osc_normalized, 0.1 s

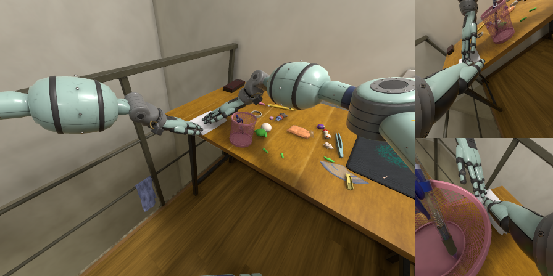R 679 -111 734, -7 -2 -100, 36 93 -5, 28, tips 55 104 74, 26 139 102, 4 155 100, -17 143 99. L 593 74 727, 3 -2 -100, -68 73 -3, 29, tips 55 -104 74, 27 -143 97, 4 -154 102, -17 -143 100. Camera 130 -4 1126, 78 -3 -62, -4 -100 0

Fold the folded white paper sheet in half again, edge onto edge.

[0.001, 0.000, 0.020, 0.002, 0.006, 0.000, 0.43, 0.000, 0.000, 0.000, 0.000, 0.000, 0.000, 0.000, 0.000, 0.000, 0.000, 0.000, 0.000, 0.000, 0.000, 0.000, 0.000, 0.000, 0.000, 0.69, 0.000, 0.000, 0.000, 0.000, 0.000, 0.000, 0.000, 0.000, 0.000, -0.003, -0.007, -0.010]
